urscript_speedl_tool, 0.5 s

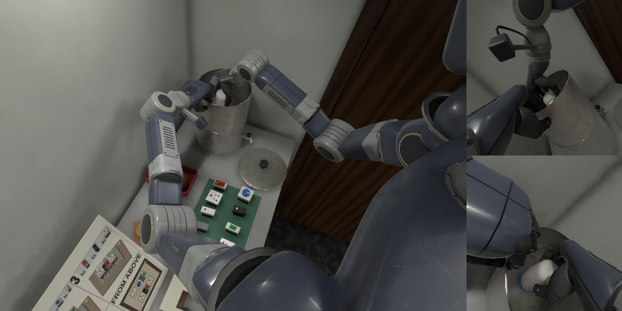R 25 696 735, 0 100 0, -52 0 85, 43, tips 13 17 124, 23 74 126, 5 77 126, -13 70 121, -28 71 109. L -24 668 669, 23 89 39, -46 45 -76, 0, tips 14 -39 123, 19 -52 125, 4 -54 125, -13 -65 121, -27 -80 109. Base. Camera 1638, 7 81 58, 100 -9 0

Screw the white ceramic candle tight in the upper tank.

speedl(in_tool([-0.002, 0.001, 0.000, -0.01, -0.01, 0.31]), a=5) # right
rq_move(180) # right
set_thumb([0.003, 0.001, 0.002]) # right
set_index([-0.001, -0.002, 0.000]) # right
set_middle([0.000, 0.000, 0.000]) # right
set_ring([0.000, 0.000, 0.000]) # right
set_little([0.000, 0.000, 0.000]) # right
speedl(in_tool([-0.001, 0.000, 0.000, 0.00, 0.00, 0.00]), a=5) # left
rq_move(255) # left
set_thumb([0.000, 0.000, 0.000]) # left
set_index([0.000, 0.000, 0.000]) # left
set_middle([0.000, 0.000, 0.000]) # left
set_ring([0.000, 0.000, 0.000]) # left
set_little([0.000, 0.000, 0.000]) # left
set_base([0.000, 0.000, 0.000])
